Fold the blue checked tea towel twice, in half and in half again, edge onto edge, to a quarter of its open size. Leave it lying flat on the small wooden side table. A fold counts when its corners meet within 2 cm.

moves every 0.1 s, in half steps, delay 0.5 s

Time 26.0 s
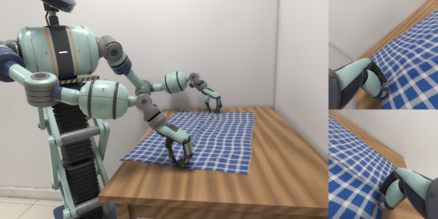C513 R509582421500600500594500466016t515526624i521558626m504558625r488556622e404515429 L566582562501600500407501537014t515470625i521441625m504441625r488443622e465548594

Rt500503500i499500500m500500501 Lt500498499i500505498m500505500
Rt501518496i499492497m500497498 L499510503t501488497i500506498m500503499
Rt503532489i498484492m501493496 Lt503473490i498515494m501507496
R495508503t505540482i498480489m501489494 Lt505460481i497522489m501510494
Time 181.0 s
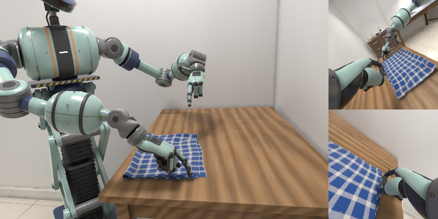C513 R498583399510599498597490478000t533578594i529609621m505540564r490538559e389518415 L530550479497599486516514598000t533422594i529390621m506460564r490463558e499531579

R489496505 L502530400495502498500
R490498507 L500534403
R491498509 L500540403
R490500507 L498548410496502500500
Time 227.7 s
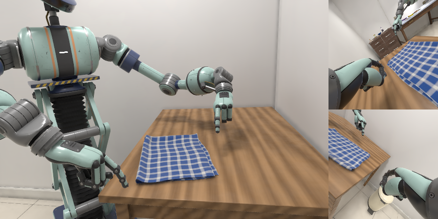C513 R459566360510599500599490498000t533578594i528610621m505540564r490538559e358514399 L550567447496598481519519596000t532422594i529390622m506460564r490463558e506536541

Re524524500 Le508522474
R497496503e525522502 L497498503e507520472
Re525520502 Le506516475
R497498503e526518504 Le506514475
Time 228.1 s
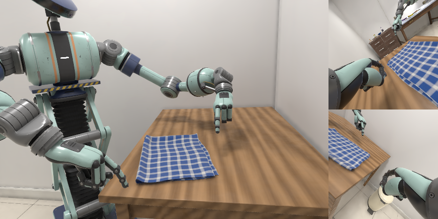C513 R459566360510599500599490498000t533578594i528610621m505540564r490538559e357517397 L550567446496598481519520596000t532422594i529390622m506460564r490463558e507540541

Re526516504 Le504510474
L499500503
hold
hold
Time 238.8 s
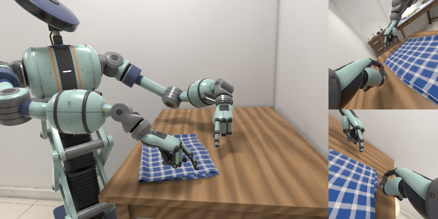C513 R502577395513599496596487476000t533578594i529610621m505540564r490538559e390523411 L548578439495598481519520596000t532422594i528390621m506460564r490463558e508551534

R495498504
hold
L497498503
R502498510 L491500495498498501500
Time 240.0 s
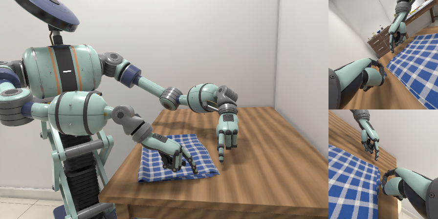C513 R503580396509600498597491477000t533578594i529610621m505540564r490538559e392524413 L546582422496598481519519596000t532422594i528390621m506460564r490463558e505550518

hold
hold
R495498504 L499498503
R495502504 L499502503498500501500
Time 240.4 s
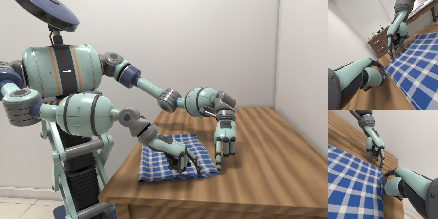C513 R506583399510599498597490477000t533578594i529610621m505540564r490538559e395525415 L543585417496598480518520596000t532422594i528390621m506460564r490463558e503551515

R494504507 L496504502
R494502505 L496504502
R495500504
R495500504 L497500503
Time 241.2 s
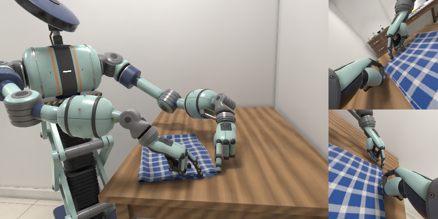C513 R506584399510599497597490477000t533578594i529610621m505540564r490538559e396526416 L543587416495598479518521596000t532422594i528390621m506460564r490463558e503551515

hold
hold
hold
R495500504i499500501 L499500503i501500500
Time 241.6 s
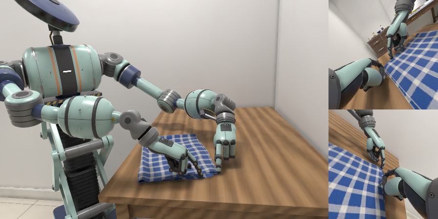C513 R506585399510599498597490477000t533578594i529610621m505540564r490538559e396526416 L543587416495598479518521596000t532422594i528390621m506460564r490463558e503551514

L498502501
L496504502
Li500500501
Ri500498500
Li500502501
hold
Ri500498501 Li499503501
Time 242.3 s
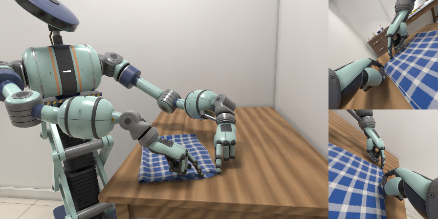C513 R506585399510599498597489477000t533578594i529611621m505540564r490538559e396527416 L543588416495598479518522596000t532422594i529390621m506460564r490463558e502551514

R495498504
R498498505 L496504502
R501500506 Li499504501
R501500506
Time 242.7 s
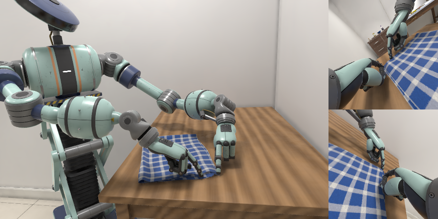C513 R506585399511599498597489477000t533578594i528611621m505540564r490538559e396527416 L543588416495598479518522596000t532422594i529388621m506460564r490463558e502552514

R499500507i501499500
R499500507 L499506503
R501498506
R499498507 Li499504502
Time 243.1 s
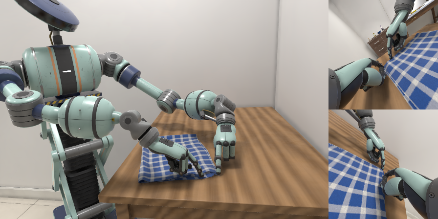C513 R507585399511599498597489477000t533578594i528610622m505540564r490538559e396527417 L543588416495598478518522596000t532422594i529389621m506460564r490463558e502552514

R499500507
Li498505502
hold
R494498505i500501500
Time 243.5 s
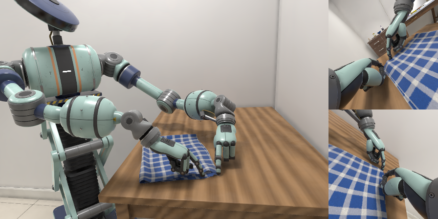C513 R508585399511599498597489477000t533578594i529609622m505540564r490538559e397527418 L543588416495597478518522596000t532422594i529389621m506460564r490463558e502552514

hold
L497506503
Li498505502
hold
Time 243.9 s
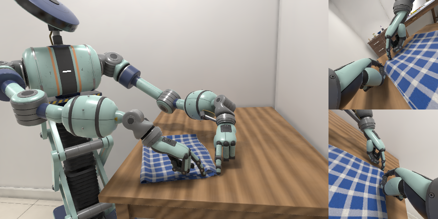C513 R509585399511599497597489477000t533578594i529609622m505540564r490538559e399526419 L543588416495597478519523596000t532422594i529389621m506460564r490463558e502552514

R498500505
R502500504
R500498504
R498498505
R497498503
R498498505
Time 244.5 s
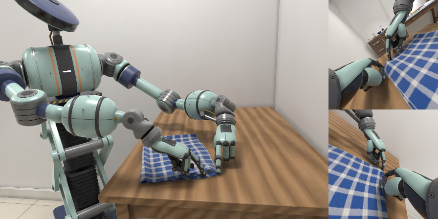C513 R508585399510599497597489477000t533578594i529610621m505540564r490538559e398526419 L543588415495597478519523596000t532422594i529390621m506460564r490463558e502552514

hold
hold
hold
Li499505502
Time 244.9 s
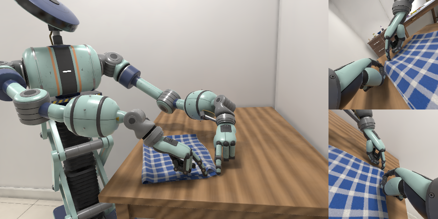C513 R510585399510599497597489477000t533578594i529610622m505540564r490538559e400526420 L543588415495597478519523596000t532422594i529390621m506460564r490463558e502552514

hold
R495492503 L503494507
R493480499 L512474512504498498500i498506502
R489470494 L520458530
R482464490 L523450551503500497500i500498499
R479468488 L519462561i502495498
R479476488 L517478561502500499500
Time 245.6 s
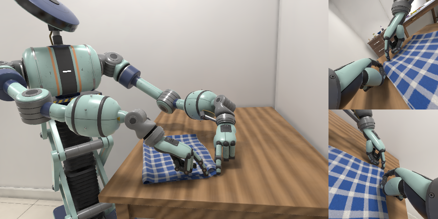C513 R510585399510599497597489477000t533578594i529610622m505540564r490538559e401526421 L543588415495597478519523596000t532422594i529390621m506460564r490463558e502552514

R482486489500498500500 L511494552
R483490488 L507500539
R486494493 L502502523
L499500512
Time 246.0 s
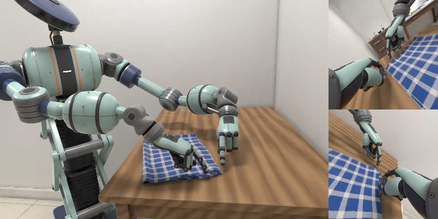C513 R509580397510599497597490477000t533578594i529610622m505540564r490538559e399524419 L547581421497598480518520596000t532422594i527395623m506460564r490463558e505549518

R492496506
hold
hold
R480496509 L492498493
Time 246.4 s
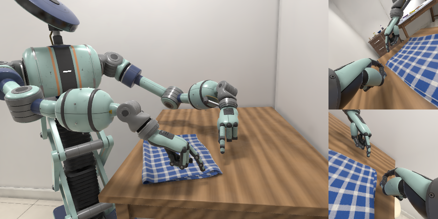C513 R507577393510599498597490478000t533578594i529610622m505540564r490538559e397523416 L550579432497598481518520596000t532422594i529391621m506460564r490463558e507550527

R462494513 L485496481
R443496515 L475496470
R431496518e443508462 L472498462
R424500522500502500500e437506463 L472502458
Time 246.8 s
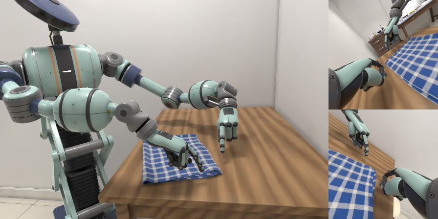C513 R506577392510599498597490478000t533578594i529610622m505540564r490538559e396523416 L550579433497598481518520596000t532422594i529391621m506460564r490463558e507550528

R423504524e435506468 L471506456
R431510523 L474510462498500501500
R442516518 L476516467
R458520513 L483520477
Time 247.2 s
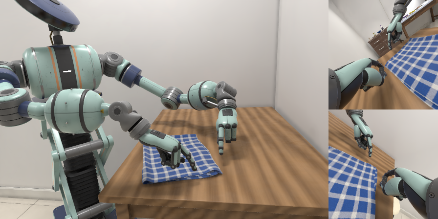C513 R500576394510599497597490478000t533578594i529610622m505540564r490538559e388524409 L548579429497598481519519596000t532422594i529391621m506460564r490463558e507551525

R473520508 L489520485498502501500
R485514507 L495514494
hold
hold
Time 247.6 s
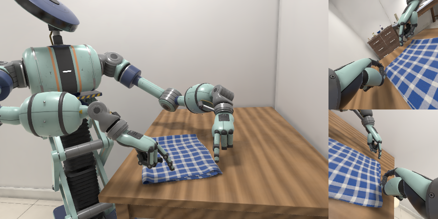C513 R484578398511599497597489477000t533578594i529610622m505540564r490538559e372524401 L542580419496598481519520596000t532422594i529391621m506460564r490463558e504551518

hold
hold
L497498503
R499500503 L497500503
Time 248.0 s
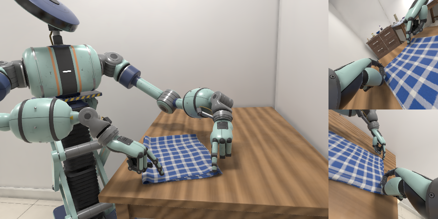C513 R478582399510599497597490477000t533578594i529610622m505540564r490538559e366527399 L540585415496598480520520596000t532422594i529391621m506460564r490463558e502552514

R499506503 L496504502
R497510503 L496508500
R497508503 L496508500
R499504503 L496504502
R500502504 L496502502
R500502504 L496502502
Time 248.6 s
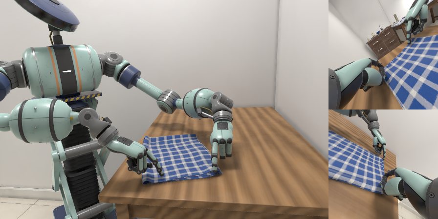C513 R478582399510599497597490477000t533578594i529610622m505540564r490538559e367527399 L540585415496598480519521596000t532422594i529391621m506460564r490463558e502552514

R499504503
hold
L497502503
R499502503
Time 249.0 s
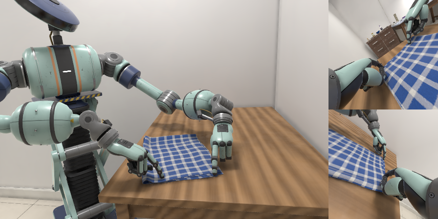C513 R478584399510599497597490477000t533578594i529610621m505540564r490538559e367528400 L540587414496598480520521596000t532422594i529390621m506460564r490463558e502552514

L498502501i499501501
R497502503
hold
hold
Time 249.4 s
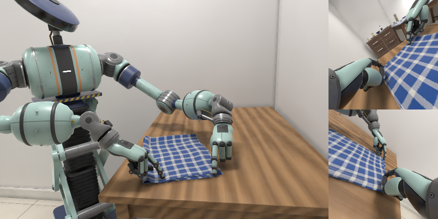C513 R478584399510599497597489477000t533578594i529610621m505540564r490538559e367528400 L540587414496598479519521596000t532422594i529390621m506460564r490463558e502552513

Li500502501
R496502502
R492502502 Li500503501
R490502502i499498500 L497504503
R490502502
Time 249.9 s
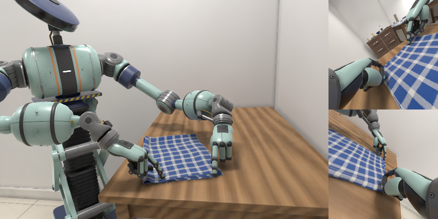C513 R478584399510599497597489477000t533578594i529611621m505540564r490538559e367529400 L540587414495598479520521596000t532422594i529389621m506460564r490463558e501552513

R490502502
R487502501
R487502501i500496502 Li500504501
R489502501
R492502502i499495502
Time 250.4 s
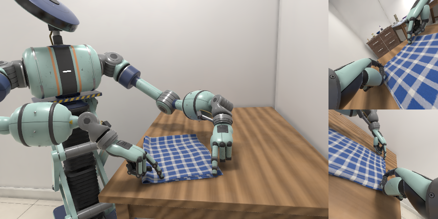C513 R477585399510599497597489477000t533578594i529612620m505540564r490538559e366529400 L540587414495598479519522596000t532422594i529389621m506460564r490463558e501552513

R495504503i499494502
R495502503i499493503 Li499504501
hold
R496502502i499492503
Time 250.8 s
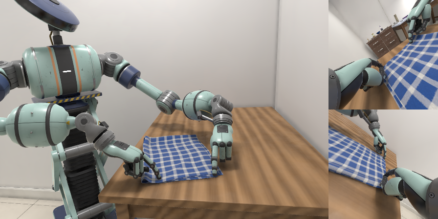C513 R475585399510599497597489477000t533578594i529613620m505540564r490538559e364529399 L540587414495598479519522596000t532422594i529389621m506460564r490463558e501552513

L499504503i499505502
Ri499491503
hold
Ri499492503
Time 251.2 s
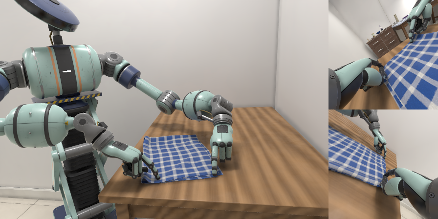C513 R474585399511599497597489477000t533578594i529613620m505540564r490538559e363529399 L540587414495598479519522596000t532422594i529389621m506460564r490463558e501552513

R494504501
R492504502i498492503 Li500505502
R492504502i498491503
R491504500
Li499505502
R494504501
hold
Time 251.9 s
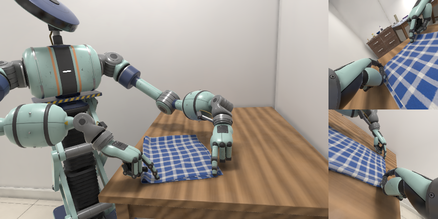C513 R474585399511599497597489477000t533578594i529611621m505540564r490538559e362529399 L540587413495598479520522596000t532422594i529390621m506460564r490463558e501552513

Li499505502
hold
hold
R511486499 L503490507504498498500
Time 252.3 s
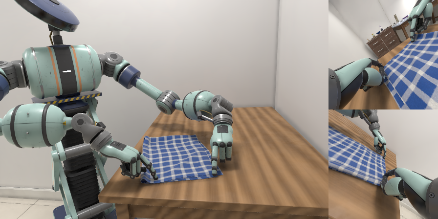C513 R473585399511599497597489477000t533578594i529611621m505540564r490538559e361529398 L540587413495598479519522596000t532422594i529390621m506460564r490463558e501552513

R527468496 L508474512
R551464492i499495501 L519468518i499504502
R571470492i501504498 L524468524i500498499
R579482490i501507498 L528476527i500496498
R581490489500500500500i501507498 L528484527502500499500
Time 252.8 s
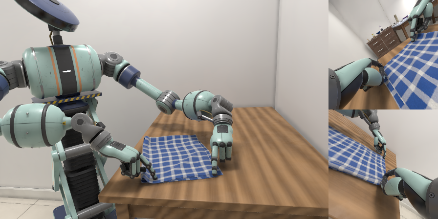C513 R473585399511599497597489477000t533578594i529610621m505540564r490538559e361529398 L540587413495598479519522596000t532422594i529390621m506460564r490463558e501552513

R573498491500500500500 L524490524
R558502493 L518494520
R539508498 L512498516500498500500
R522512501500500500500 L508500512
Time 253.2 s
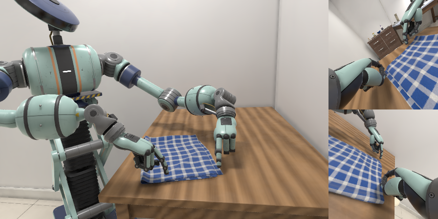C513 R485578397510600498597490477000t533578594i528604623m505540564r490538559e372526401 L544581417496598480519520596000t532422594i528394623m506460564r490463558e504550515

R508508503
R499500503
R495496503497500499500
hold
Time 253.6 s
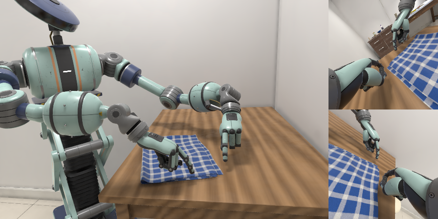C513 R500579394509600498597491477000t533578594i529610621m505540564r490538559e389524410 L549580421496598481519519596000t532422594i528391621m506460564r490463558e506547516

hold
R498500514 L482508489
R497506523499500498500 L468518473498500501500
R497510523 L470522472498502501500
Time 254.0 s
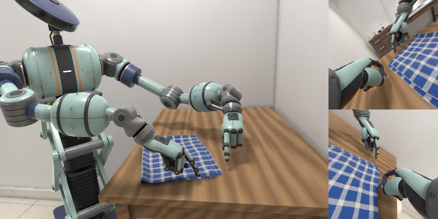C513 R503581394509600498597491477000t533578594i529610621m505540564r490538559e394525414 L551581422496598481518519596000t532422594i528391621m506460564r490463558e506547516

R494512511499500498500 L483518482497502499500
R495506509 L490510493
hold
R496496506
